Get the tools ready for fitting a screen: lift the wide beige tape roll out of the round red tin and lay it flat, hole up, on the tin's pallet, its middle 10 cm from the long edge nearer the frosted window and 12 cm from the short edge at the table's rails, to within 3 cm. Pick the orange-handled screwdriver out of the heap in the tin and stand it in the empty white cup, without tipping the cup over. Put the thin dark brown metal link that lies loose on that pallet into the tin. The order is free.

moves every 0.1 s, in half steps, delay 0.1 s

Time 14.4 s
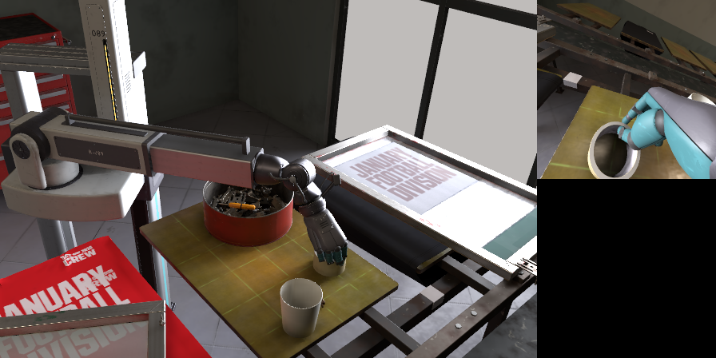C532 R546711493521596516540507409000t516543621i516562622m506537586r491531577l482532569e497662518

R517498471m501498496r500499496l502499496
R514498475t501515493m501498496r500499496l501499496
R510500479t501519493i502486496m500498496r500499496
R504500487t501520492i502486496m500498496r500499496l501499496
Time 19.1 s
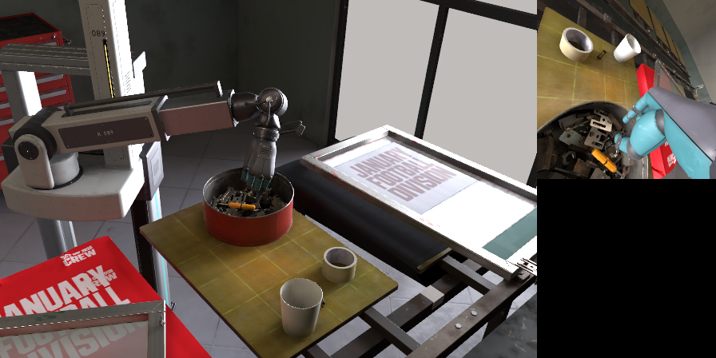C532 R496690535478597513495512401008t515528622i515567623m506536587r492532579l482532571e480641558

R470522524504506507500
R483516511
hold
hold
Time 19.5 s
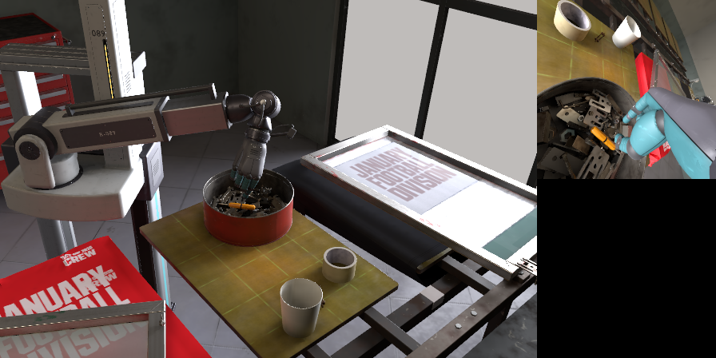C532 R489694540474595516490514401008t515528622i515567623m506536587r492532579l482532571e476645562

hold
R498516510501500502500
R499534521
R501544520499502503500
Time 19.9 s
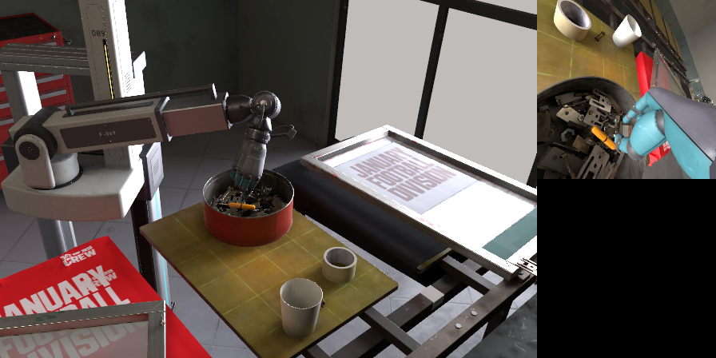C532 R489695541473595516490514402008t515528622i515567623m506536587r492532579l482532571e477646562

R499546512
R500542504
R498536501503500501500
R499530498
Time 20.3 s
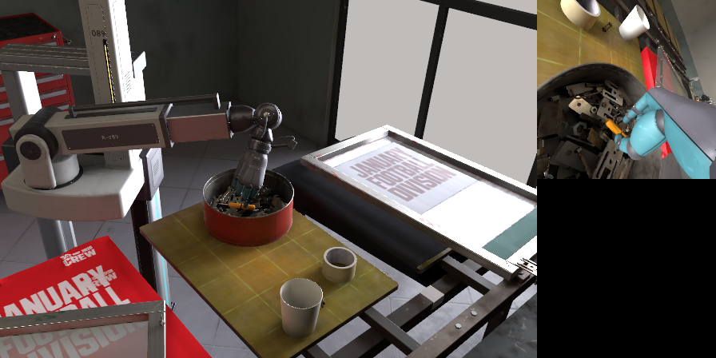C532 R490704544472595516489513402008t515528622i515567623m506536587r492532579l482532571e478654565

R497524499
hold
R496502497
hold
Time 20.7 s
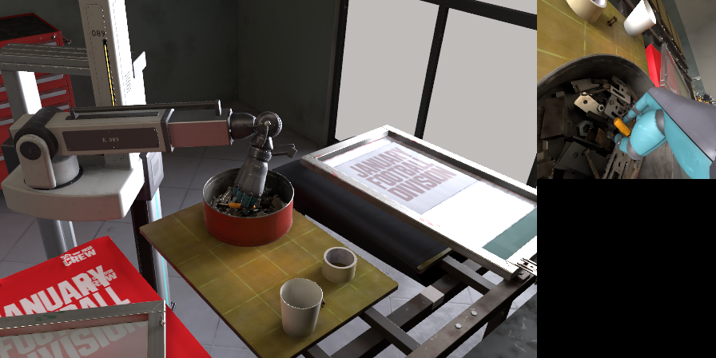C532 R490709545471594517489514402008t515528622i515567623m506536587r492532579l482532571e478658565

hold
R499498498t500501501i500497500
Rt500504500i501494499
Rt500505500
Rt500505500
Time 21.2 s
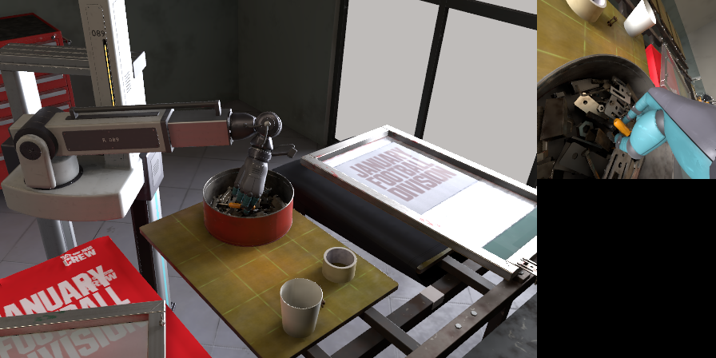C532 R490709544471594517489514402006t515529622i515564623m506536587r492532579l482532571e478658565

Rt500505500i500502500
Rt500504500
Rt500499500
Rt500498500i499503501
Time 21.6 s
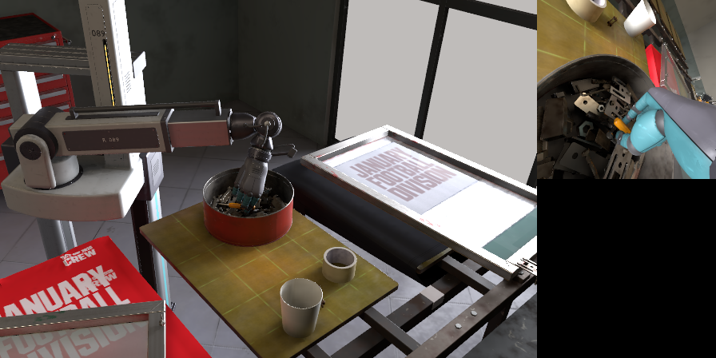C532 R490709544471594517489514402000t515535622i516563622m506537587r492532579l482532571e478658565

hold
Rt501507498i500501500m500499499r500499498l500500499
Rt500502500i500501500m501500500r500500499l500500501
Rt500505500i500498500l500500501
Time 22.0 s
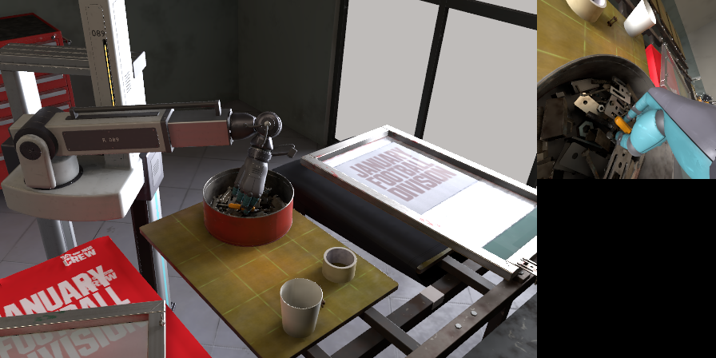C532 R490709544471594517489514402002t515534622i515566623m506536587r492532578l482532570e478658565

Ri500499500l500500501
Rt500504500i500498500
Rt500504500i500502500m499500500
Rt501505498i501494499m499499499r500499499l501500499
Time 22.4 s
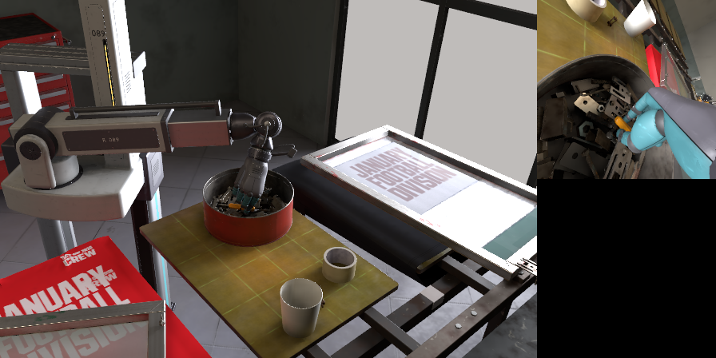C532 R490709544471594517489514402000t515538622i515566623m507537587r492532578l481532571e478658565

Rt501511495i502486497m500498496r500499496l502499497
Rt502516492i503480495l502499496
R497496499m500498496r500499496l502499496
R497482499499500498500i503484496m500498496r500499496l502499496
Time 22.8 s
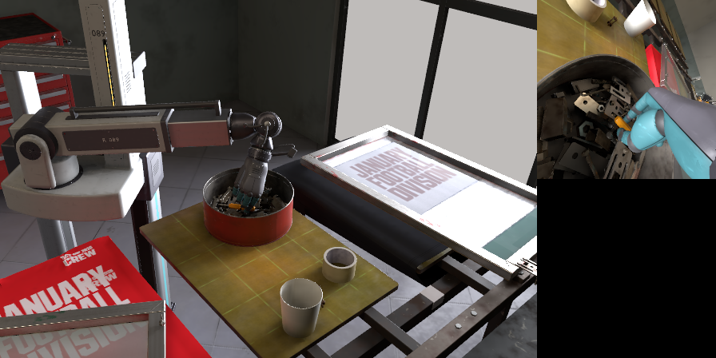C532 R490709544471594517489514402000t516539622i516564622m506535585r492531576l482531568e478658565

R497464499m500498496r500499496l502499496
R496446497498498496500m500498496r500499496l501499496
R496436497500496496500i502483495m500499496r500499496l501499496
R497436499500498496500m500499496r500499496
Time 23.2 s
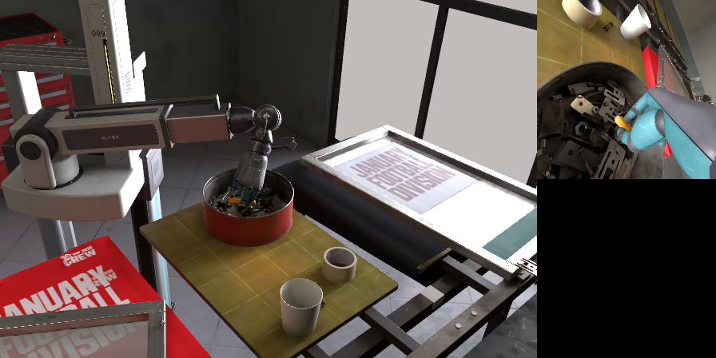C532 R490703544473595516489514401000t516540621i517564623m506534581r492530572l484530563e477653565

R497444499500498496500m501499496r500499496l501500498
R497466499m501499496r500499496
R496486497m500499496r500499496l500501499
Rm500499496r500500496l500501499
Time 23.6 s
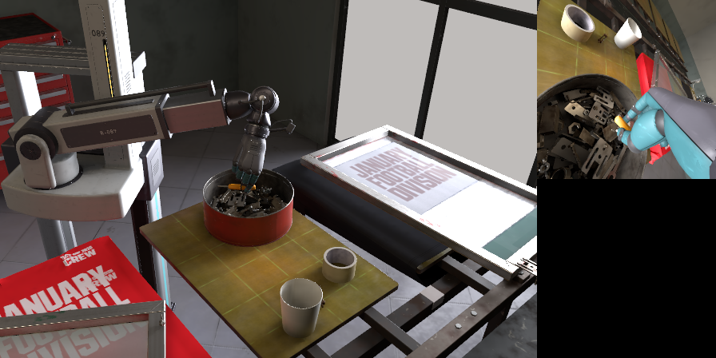C532 R490692545475596515492514401000t516540621i516563622m507533577r492528568l484529559e475644566

Rm500499496
R499498494
R503492474499500494500m500500497r499500497l500501499
R509484451497502486500
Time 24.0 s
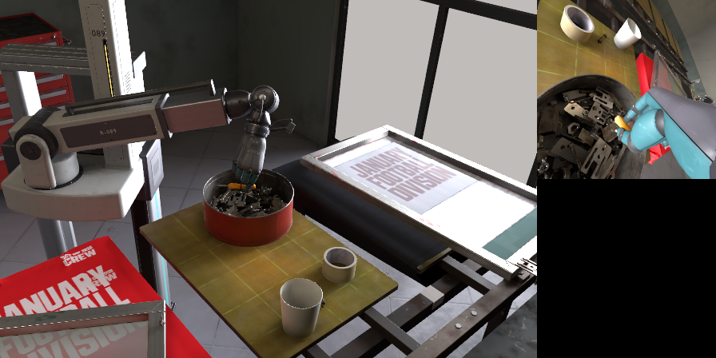C532 R490692544475596515492514401000t516540621i516563622m507532573r492528565l483530558e476643565

R514476428496504478500
R517472413494504470500
R521470398493506459500
R522468388491508451500
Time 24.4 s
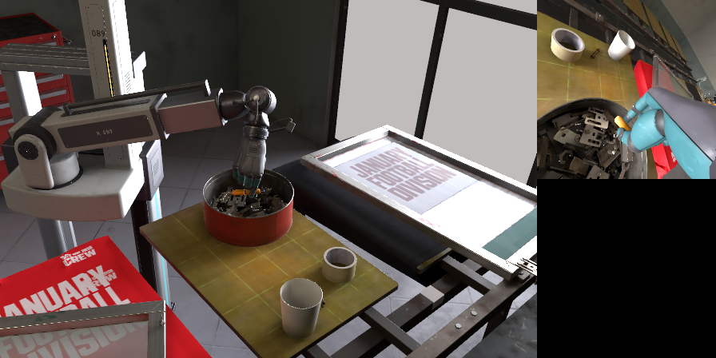C532 R493688531490599513491512401000t516540621i516563622m507532571r492528564l483531556e472640555

R522468384488508445500
R522470386487506442500
R521472389488506441500
R519474390488506441500
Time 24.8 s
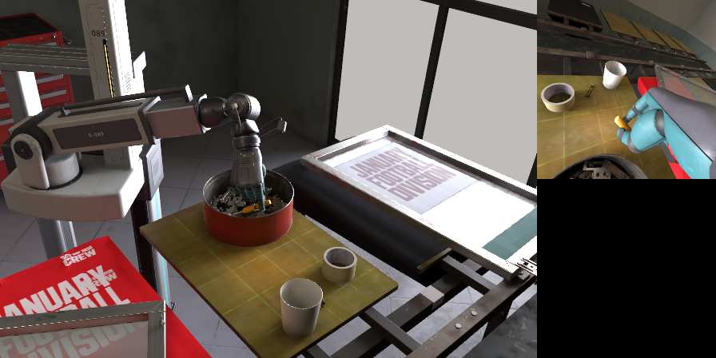C532 R500682507526596506491509401000t515540621i516563622m507532571r492528564l483531556e462638539

R521476389486506440500
R521476389486506440500
R522480391488504444500
R521482394489502447500
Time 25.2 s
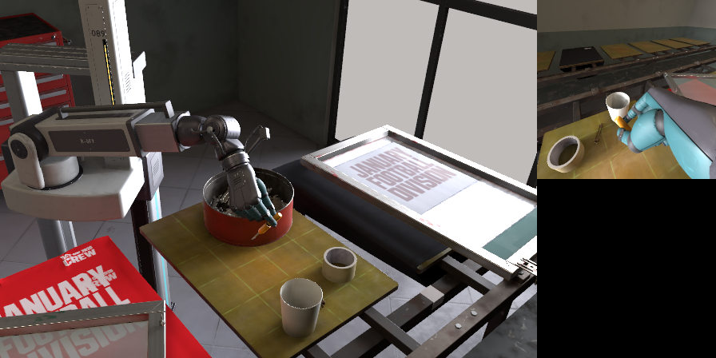C532 R506677485562578497490505401000t515540621i516563622m507532571r492528564l483531556e452643524

R520486401491502455500
R518490411492504462500
R517496422493502468500
R514498430494502474500
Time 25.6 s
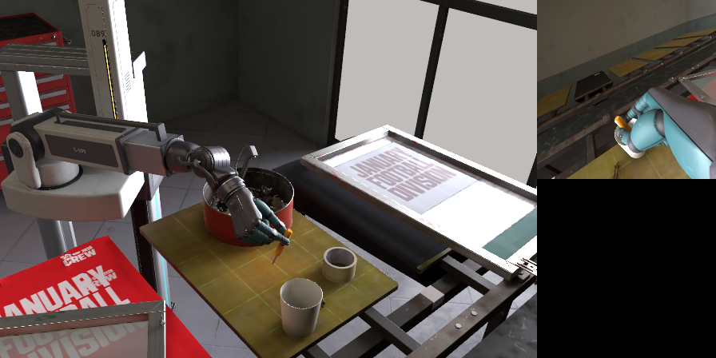C532 R512673464583555492490502401000t515540621i516563622m507532571r492528564l483531556e450651509

R512508443497502481500t503515494m500500499r500501499
R508514458497502486500
R504512476
hold
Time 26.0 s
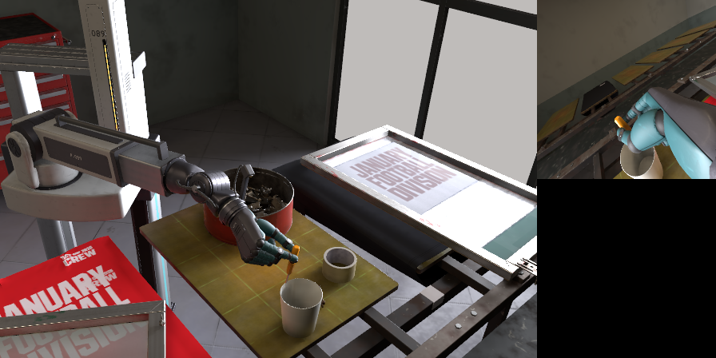C532 R515674452590542490489500401000t516539621i516563622m507532571r492529564l483531556e451658499

hold
R496500497
R498504496
R498522496
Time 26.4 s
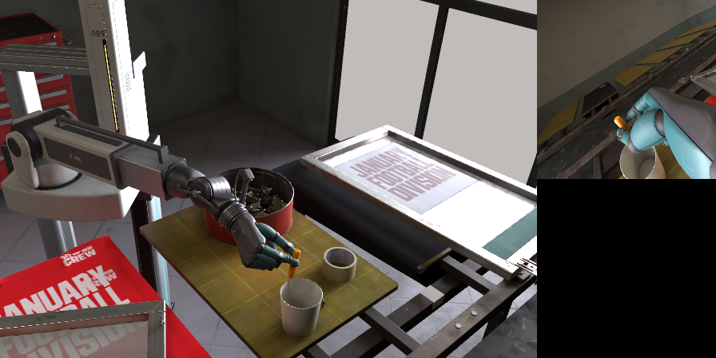C532 R515675451591541490489500401000t516539621i516563622m507532570r492529564l483531556e451659499

R500544496
R500560496
R498566496
R498562496
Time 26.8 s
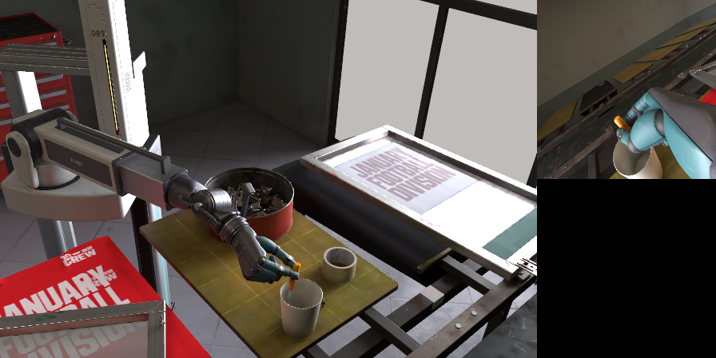C532 R516685451591541490489500401000t516539621i516563622m507532570r492529564l483531556e451666498

R499554498
R497542499
R497532499
R496518497
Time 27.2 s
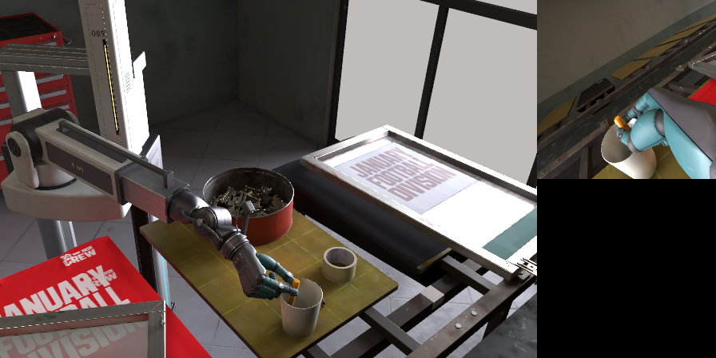C532 R516695451591541490489500401000t516539621i516563622m507532570r492529564l483531556e452676498

hold
hold
hold
Rt502508497i501492498
Rt499500500i500501500r500500501
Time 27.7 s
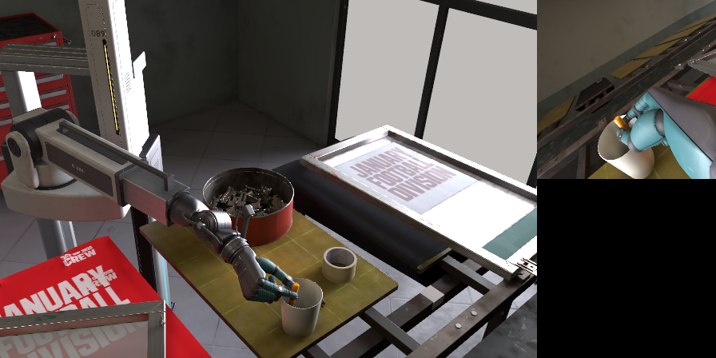C532 R516697451591541490489500401000t516539621i516563622m507532570r492529564l483531556e451678498

Rt500499500r500500501
Rr500500499
Rt500499500i501500500r500500499
Rt500499500i500501500
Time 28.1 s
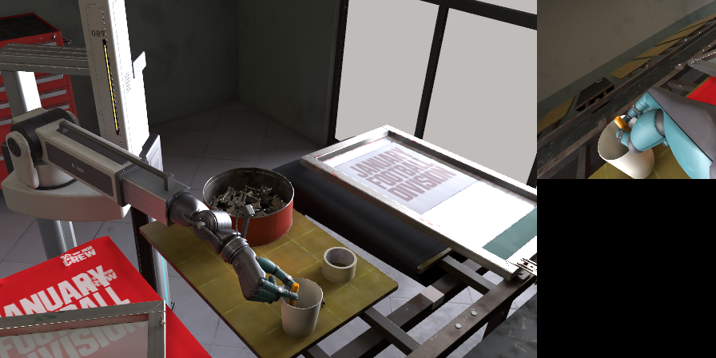C532 R516697451591541490489500401000t516537622i516565622m507532570r492529564l483531556e452678498

Rt500498500i500502500
hold
Rt500496500i499502500m500500504r500500503l500499504
Rt500493500i499503500m500500507r499501506l500500505
